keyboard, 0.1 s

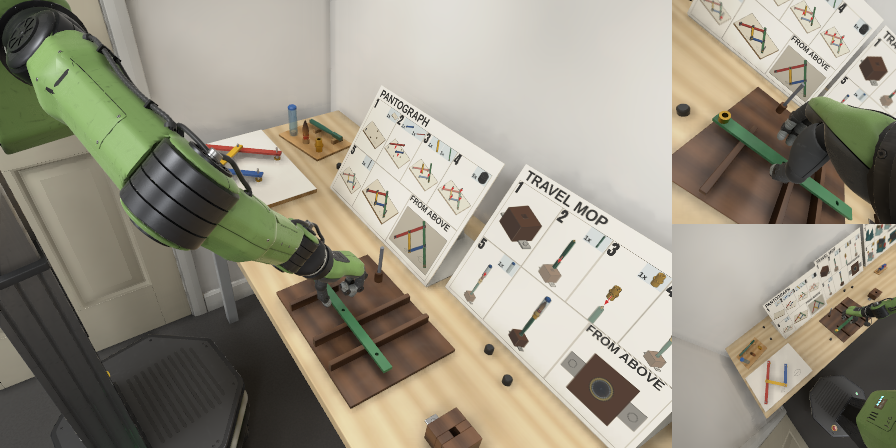R 5 693 624, 0 100 0, 81 0 59, 38, tips 15 20 124, 24 73 125, 7 73 125, -10 40 66. Base. Camera 755, 0 64 77, 100 0 0

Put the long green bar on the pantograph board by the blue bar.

> d1 s2 e2 x1
